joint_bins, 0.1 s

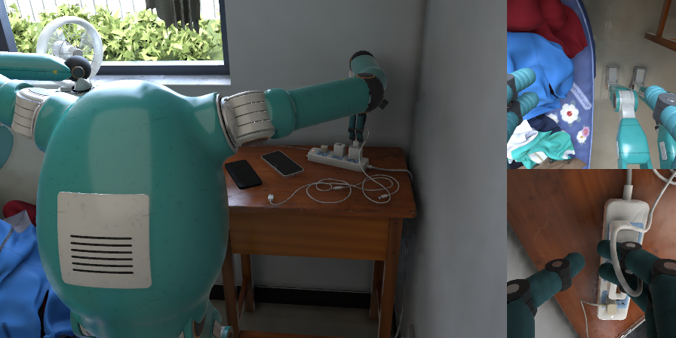R joints 78 74 -57 60 89 -85 -159, 569 -500 835, 0 0 -100, -96 29 0, 11, tips 0 -15 145, 12 13 146, -12 14 146. L joints 96 93 -76 134 -85 78 -26, 369 276 892, 0 0 -100, 1 -100 0, 95, tips 0 57 146, 12 -56 146, -12 -56 146. Torso joints 421. Base. Camera -945 -409 1585, 86 14 -50, 13 -99 -5

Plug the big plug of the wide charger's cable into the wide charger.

129 129 128 128 128 127 128 24 128 128 128 128 128 128 128 128 128 128 128 128 128 128 128 128 194 128 128 128 128 128 128 128 128 128 128 128 128 128
